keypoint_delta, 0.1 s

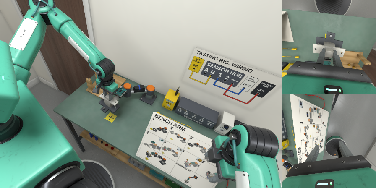R 290 513 139, -1 100 -1, -13 -1 -99, 70. L -118 661 532, 1 100 1, -84 0 54, 26. Base. Camera 880, 8 76 65, 99 -10 0

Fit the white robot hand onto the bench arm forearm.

R500500500 L500503500522499487479499514 B500500500
